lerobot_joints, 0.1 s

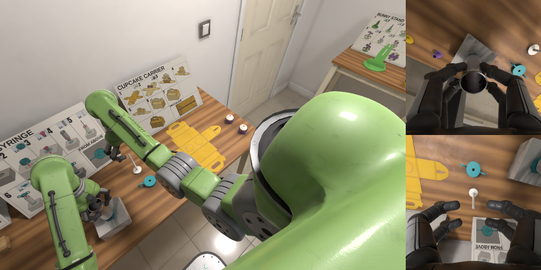R joints -9 22 35 55 60 -147 -31, 596 -115 185, 0 0 -100, -16 99 0, 42, tips 18 -29 131, 18 29 130, -18 29 131, -18 -29 131. L joints -17 -5 51 70 66 -154 -160, 485 72 156, 0 0 -100, 46 -89 0, 21, tips 20 18 144, 18 -19 145, -18 -19 145, -18 19 145. Torso joints 844. Base. Camera 90 -51 824, 46 -42 -79, -67 -74 0
{"right_j1.pos": -9.1, "right_j2.pos": 22.1, "right_j3.pos": 35.3, "right_j4.pos": 55.3, "right_j5.pos": 59.7, "right_j6.pos": -147.3, "right_j7.pos": -30.7, "right_grip.pos": 34, "right_thumb_x.pos": 18.4, "right_thumb_y.pos": -29.2, "right_thumb_z.pos": 130.8, "right_index_x.pos": 18.4, "right_index_y.pos": 29.1, "right_index_z.pos": 130.4, "right_middle_x.pos": -18.4, "right_middle_y.pos": 28.8, "right_middle_z.pos": 130.5, "right_ring_x.pos": -18.4, "right_ring_y.pos": -28.9, "right_ring_z.pos": 130.6, "left_j1.pos": -17.4, "left_j2.pos": -5.1, "left_j3.pos": 50.8, "left_j4.pos": 69.6, "left_j5.pos": 65.5, "left_j6.pos": -154.3, "left_j7.pos": -159.5, "left_grip.pos": 16, "left_thumb_x.pos": 19.6, "left_thumb_y.pos": 17.8, "left_thumb_z.pos": 144.3, "left_index_x.pos": 18.4, "left_index_y.pos": -18.8, "left_index_z.pos": 144.8, "left_middle_x.pos": -18.4, "left_middle_y.pos": -18.6, "left_middle_z.pos": 144.6, "left_ring_x.pos": -18.4, "left_ring_y.pos": 19.2, "left_ring_z.pos": 144.9, "t1.pos": 843.5, "forward.pos": 0.0, "left.pos": 0.0, "turn_left.pos": 0.0}

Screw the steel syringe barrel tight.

{"right_j1.pos": -9.1, "right_j2.pos": 22.2, "right_j3.pos": 35.2, "right_j4.pos": 55.3, "right_j5.pos": 59.7, "right_j6.pos": -147.3, "right_j7.pos": -30.7, "right_grip.pos": 34, "right_thumb_x.pos": 18.4, "right_thumb_y.pos": -29.3, "right_thumb_z.pos": 130.8, "right_index_x.pos": 18.4, "right_index_y.pos": 29.3, "right_index_z.pos": 130.4, "right_middle_x.pos": -18.4, "right_middle_y.pos": 28.9, "right_middle_z.pos": 130.5, "right_ring_x.pos": -18.4, "right_ring_y.pos": -29.4, "right_ring_z.pos": 130.5, "left_j1.pos": -17.3, "left_j2.pos": -5.4, "left_j3.pos": 50.9, "left_j4.pos": 69.8, "left_j5.pos": 65.5, "left_j6.pos": -154.1, "left_j7.pos": -159.4, "left_grip.pos": 5, "left_thumb_x.pos": 18.6, "left_thumb_y.pos": 4.8, "left_thumb_z.pos": 139.3, "left_index_x.pos": 19.4, "left_index_y.pos": 3.2, "left_index_z.pos": 135.8, "left_middle_x.pos": -17.4, "left_middle_y.pos": 2.4, "left_middle_z.pos": 135.6, "left_ring_x.pos": -17.4, "left_ring_y.pos": -2.8, "left_ring_z.pos": 135.9, "t1.pos": 843.4, "forward.pos": 0.0, "left.pos": 0.1, "turn_left.pos": 0.0}
